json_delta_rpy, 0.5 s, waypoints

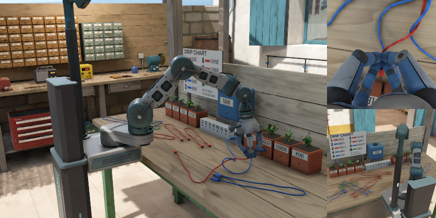R 534 -402 912, 6 -15 -99, 64 76 -8, 3, tips 0 -10 158, 11 0 159, 0 12 160, -12 0 160. Base. Camera -435 -1427 1466, 45 86 -24, 88 -48 -3

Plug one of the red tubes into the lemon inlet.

{"arm": {"position": {"x": 68.5, "y": -38.0, "z": -22.9}, "rotation": {"roll": -0.9, "pitch": -0.6, "yaw": -4.0}, "grip": 0.00, "thumb": {"thumb_x": 0.0, "thumb_y": 6.6, "thumb_z": -3.1}, "index": {"index_x": -11.0, "index_y": 0.0, "index_z": -4.8}, "middle": {"middle_x": 0.0, "middle_y": -11.9, "middle_z": -5.9}, "ring": {"ring_x": 13.1, "ring_y": 0.0, "ring_z": -6.9}}, "base": {"forward": 0.1, "left": 0.0, "turn_left": 0.0}}
